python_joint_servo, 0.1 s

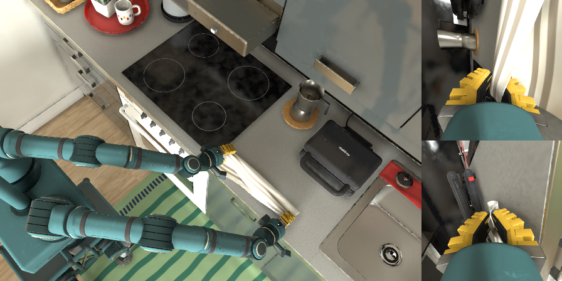R joints 50 52 -2 62 91 37 144, 636 -691 937, 92 -8 -38, -38 3 -93, 1. L joints -57 93 -29 44 103 -26 19, 676 -372 945, 90 -21 -38, -37 9 -93, 0. Torso joints 98. Camera 170 -710 2226, 34 30 -89, 71 -71 3
right.servo_j([0.880, 0.910, -0.029, 1.078, 1.593, 0.642, 2.508])
right.gripper.move(0.001)
left.servo_j([-0.987, 1.625, -0.504, 0.762, 1.801, -0.461, 0.325])
left.gripper.move(0.000)
torso.move(0.098)

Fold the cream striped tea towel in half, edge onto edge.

left.servo_j([-1.004, 1.641, -0.494, 0.763, 1.822, -0.528, 0.341])
